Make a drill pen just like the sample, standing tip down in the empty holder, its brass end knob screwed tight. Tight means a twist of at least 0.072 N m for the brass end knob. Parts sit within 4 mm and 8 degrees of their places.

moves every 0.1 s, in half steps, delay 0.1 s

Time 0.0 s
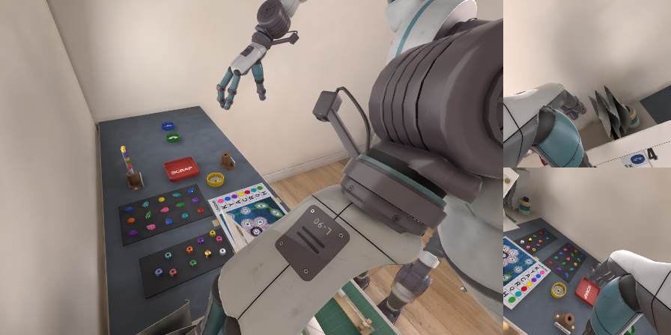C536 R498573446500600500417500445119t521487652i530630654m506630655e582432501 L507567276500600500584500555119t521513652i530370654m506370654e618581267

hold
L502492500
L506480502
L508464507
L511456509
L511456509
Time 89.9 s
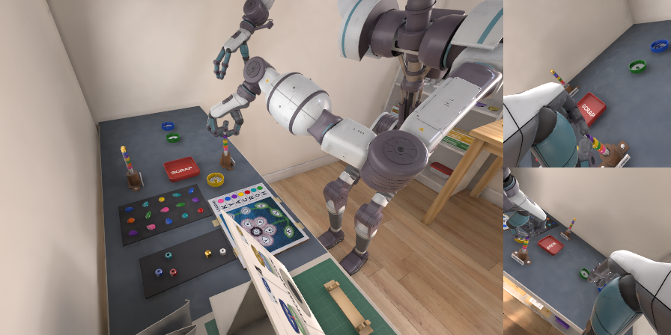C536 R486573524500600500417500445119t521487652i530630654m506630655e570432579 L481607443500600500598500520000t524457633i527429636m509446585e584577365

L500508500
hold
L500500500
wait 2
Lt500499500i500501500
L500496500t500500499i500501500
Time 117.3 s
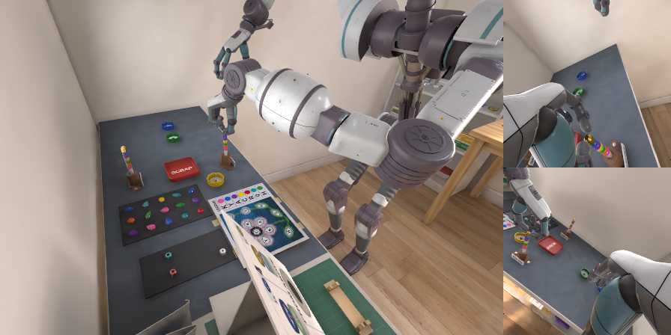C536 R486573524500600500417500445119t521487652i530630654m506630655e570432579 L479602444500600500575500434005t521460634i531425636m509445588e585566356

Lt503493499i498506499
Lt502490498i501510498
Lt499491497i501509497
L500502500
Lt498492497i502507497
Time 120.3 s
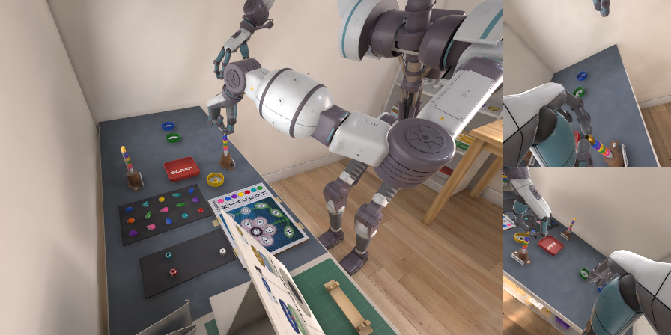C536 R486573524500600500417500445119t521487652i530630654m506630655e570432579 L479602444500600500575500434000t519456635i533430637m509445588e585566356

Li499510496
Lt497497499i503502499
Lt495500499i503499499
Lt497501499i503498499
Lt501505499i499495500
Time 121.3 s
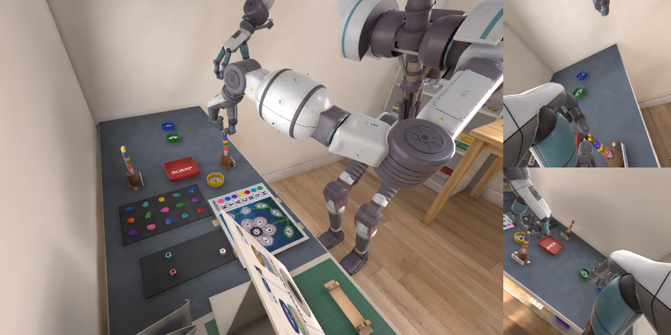C536 R486573524500600500417500445119t521487652i530630654m506630655e570432579 L479602444500600500575500434005t524460633i527425636m509445588e585566356

Lt502490498i501510498
Lt499492498i501508498
hold
Lt498492497i502507497
Lt498492497i503508497
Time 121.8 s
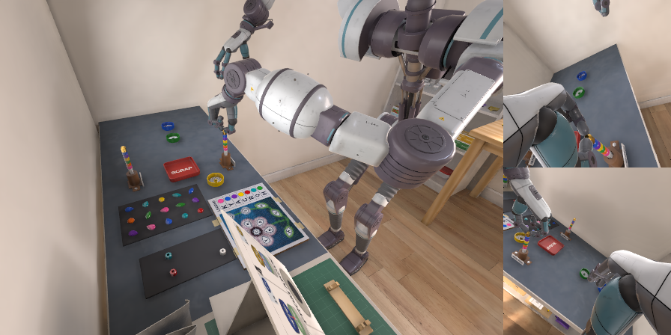C536 R486573524500600500417500445119t521487652i530630654m506630655e570432579 L479602444500600500575500434000t524457634i527429636m509445588e585566356

Lt497491497i504508497
Lt497490497i504509497
Lt498489497
Lt499489497i501510497
hold
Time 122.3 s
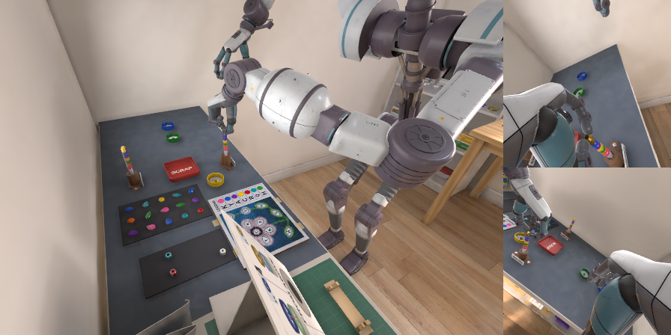C536 R486573524500600500417500445119t521487652i530630654m506630655e570432579 L479602444500600500575500434000t518455635i534430637m509445588e585566356

Lt497497499i502503499
Lt496499499i503500499
Lt496501499i503498499
Lt499504499i501496499
Lt505506500i495494500
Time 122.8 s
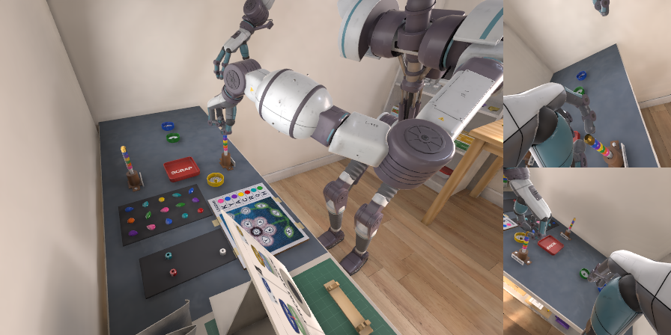C536 R486573524500600500417500445119t521487652i530630654m506630655e570432579 L479602444500600500575500434000t512454634i539431636m509445588e585566356

Lt511507500i491494500
Lt512505500i489495500
Lt508501499i493500499
Lt504495499i497505499
Lt502490498i501509498
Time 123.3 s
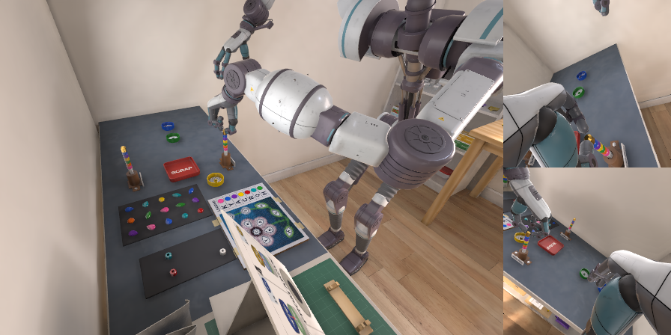C536 R486573524500600500417500445119t521487652i530630654m506630655e570432579 L479602444500600500575500434003t525459633i527426635m509445588e585566356

Lt500490498i502509498
Lt499492498
Lt498492497i502508497
Lt498492497
Lt497491496i502508496
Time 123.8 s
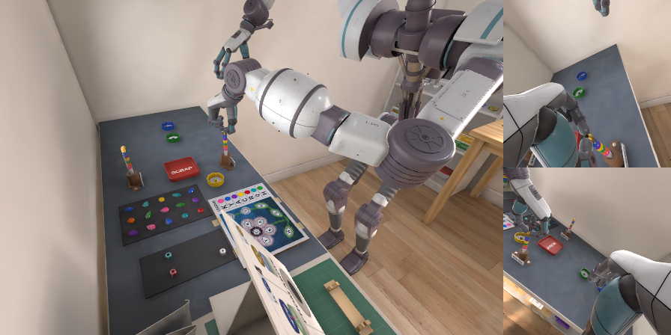C536 R486573524500600500417500445119t521487652i530630654m506630655e570432579 L479602444500600500575500434000t524456634i529429637m509445588e585566356

Lt497491496i503509496
Lt497490497i503509497
Lt498489497i502510497
hold
Lt497496499i502504499
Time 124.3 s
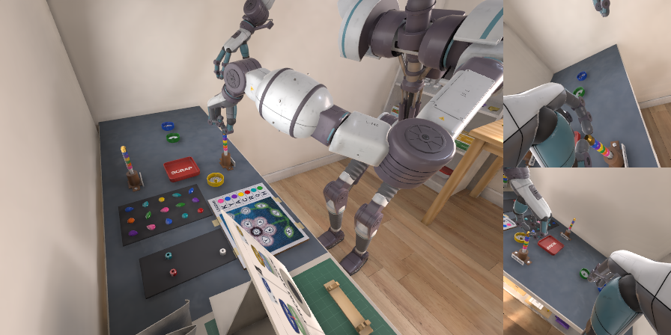C536 R486573524500600500417500445119t521487652i530630654m506630655e570432579 L479602444500600500575500434000t517455635i534431637m509445588e585566356

Lt496498499i503502499
Lt495500499i504499499
Lt498502499i503497499
Lt503506500i498494500
Lt509507500i492494500
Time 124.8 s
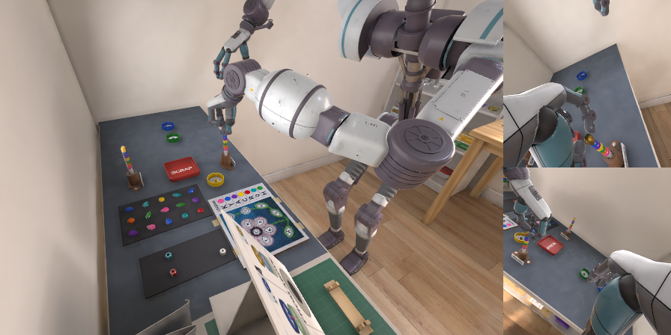C536 R486573524500600500417500445119t521487652i530630654m506630655e570432579 L479602444500600500575500434000t512454634i539430636m509445588e585566356

Lt512506500i489495500
Lt509502499i491498499
Lt506497499i496503499
Lt503492498i500508498
Lt501490498i501510498
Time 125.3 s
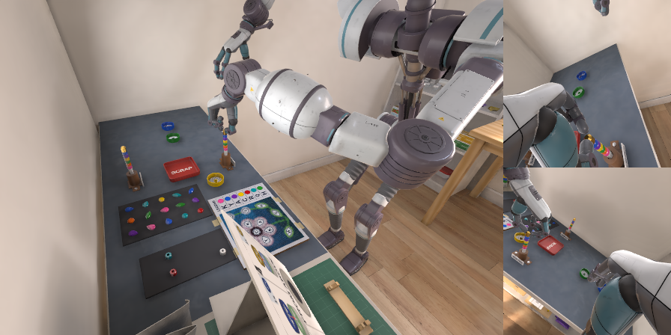C536 R486573524500600500417500445119t521487652i530630654m506630655e570432579 L479602444500600500575500434003t526459633i527427635m509445588e585566356

Lt499492498
Lt498492497i501507497
Lt498492497i503508497
Lt497492497
Lt497491497i503508497
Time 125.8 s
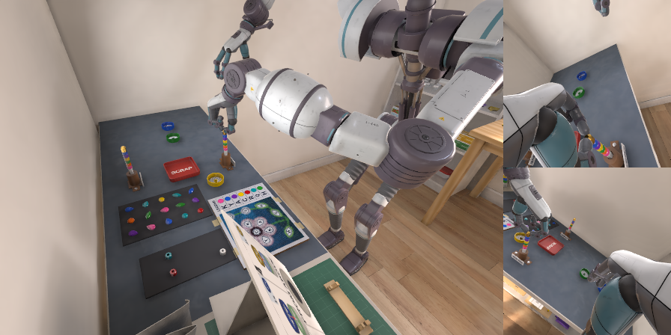C536 R486573524500600500417500445119t521487652i530630654m506630655e570432579 L479602444500600500575500434000t524457634i529429637m509445588e585566356

Lt497490496i503509496
Lt498489496
Li501510496
Lt500489496
Lt497497499i503503499
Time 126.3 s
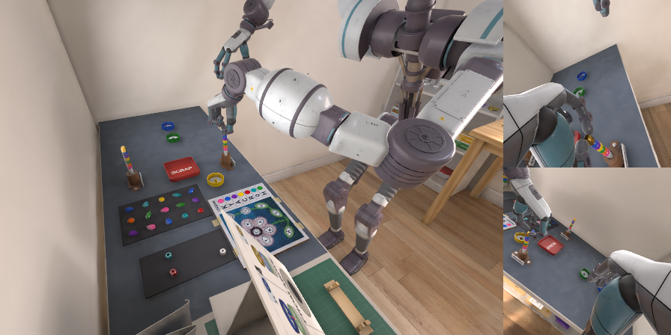C536 R486573524500600500417500445119t521487652i530630654m506630655e570432579 L479602444500600500575500434000t517455634i535431637m509445588e585566356

Lt495499499i503500499
Lt496501499i503498499
Lt500504500i500495500
Lt507507500i495494500
Lt512507500i490494500
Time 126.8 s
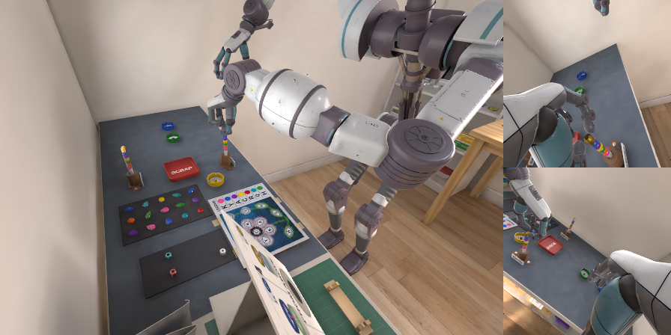C536 R486573524500600500417500445119t521487652i530630654m506630655e570432579 L479602444500600500575500434000t513456633i538429636m509445588e585566356

Lt512505500i490496500
Lt507499500i494501500
Lt503493499i498507499
Lt501490498i500510498
Lt499491497i501509497
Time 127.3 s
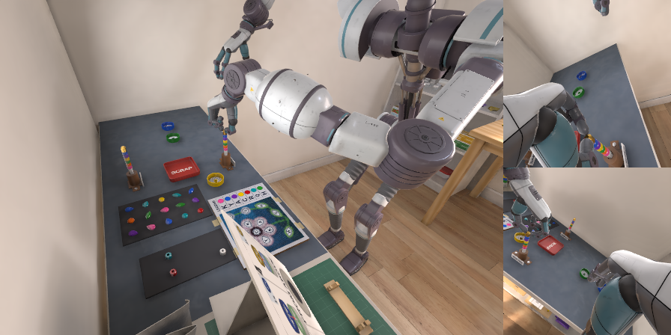C536 R486573524500600500417500445119t521487652i530630654m506630655e570432579 L479602444500600500575500434000t526457633i527428636m509445588e585566356

hold
L500502500t498492497i502507497
Lt498492497i503508497
Lt497491497i504508497
Lt497490497i504509497
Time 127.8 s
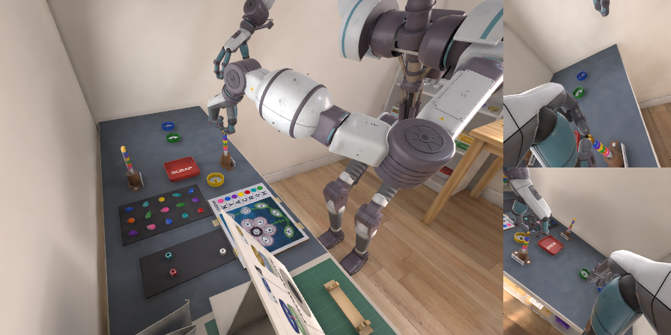C536 R486573524500600500417500445119t521487652i530630654m506630655e570432579 L479602444500600500575500434000t522456634i530429637m509445588e585566356

Lt497489496
Li501510496
Lt500489496
Lt497496499i502503499
Lt496498499i502500499
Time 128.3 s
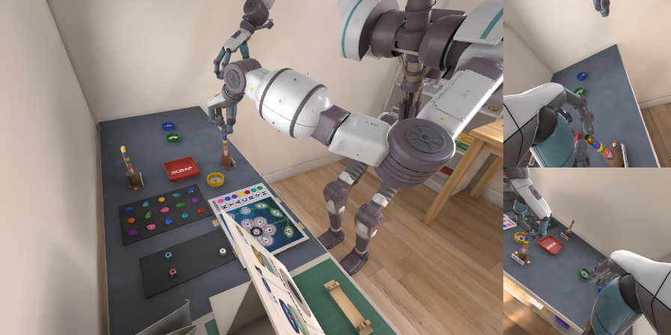C536 R486573524500600500417500445119t521487652i530630654m506630655e570432579 L479602444500600500575500434000t516454634i536432637m509445588e585566356

Lt496501499i503498499
Lt499503500i502496500
Lt504506500i497494500
Lt510507500i491494500
Lt512506500i489496500
